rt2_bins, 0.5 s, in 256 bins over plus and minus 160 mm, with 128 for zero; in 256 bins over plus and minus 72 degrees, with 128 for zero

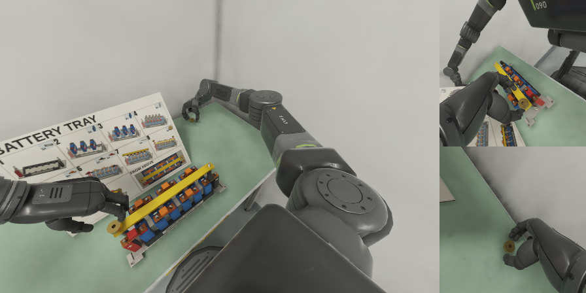R 665 -398 18, 0 0 -100, 91 42 0, 41, tips 15 19 124, 24 75 126, 6 75 125, -10 40 66, -21 39 60. L 314 56 172, -1 0 -100, 26 97 0, 46, tips 15 -16 124, 24 -77 125, 7 -78 125, -10 -40 66, -21 -39 59. Base. Head -42 45. Camera 87 -56 529, 47 -47 -74, -67 -74 5

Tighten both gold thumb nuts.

0 128 128 127 128 128 128 191 128 132 128 128 120 128 128 122 128 128 128 128 128 128 128 128 128 128 128 128 128 132 128 128 128 128 128 128 128 128 128 128 128 128 128 128 128 128 128 128 128 128
